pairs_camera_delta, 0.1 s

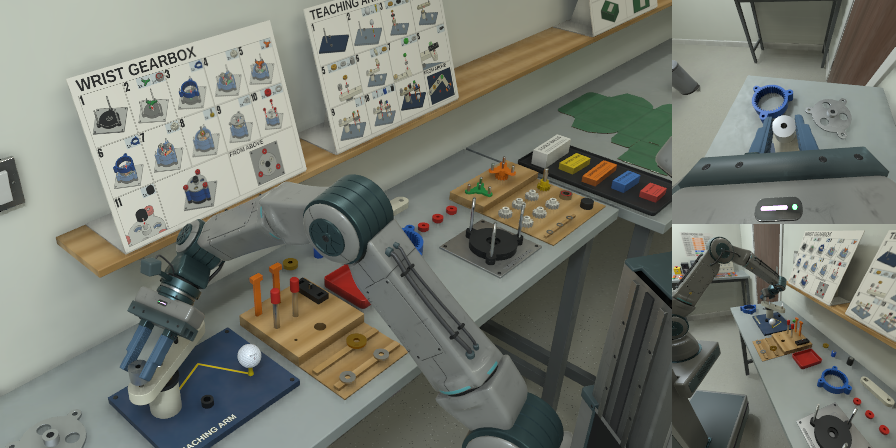R -314 229 1198, -41 87 -28, -86 -27 42, 30. Base. Camera 989, 0 -84 -54

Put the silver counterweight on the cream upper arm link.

position x=+1 y=+2 z=+2 grip=-30
